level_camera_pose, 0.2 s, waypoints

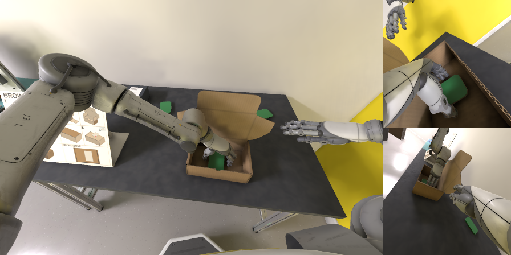R 421 452 304, -15 98 9, -85 -18 50, 39, tips 30 105 101, 29 155 105, 5 166 110, -19 156 105. L 108 581 327, 0 100 0, -99 0 17, 87, tips 10 1 134, 25 -102 135, 6 -101 136, -11 -103 132. Base. Camera 1454, 0 75 67, 100 0 0
R605613326485598509415482550039t500500500i500500500m500500500r500500500 L527645332500600500401500517087t500500500i500500500m500500500r500500500 B500500500

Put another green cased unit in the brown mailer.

Rr500500501 Lt500499500i500499500m500499500r500499500
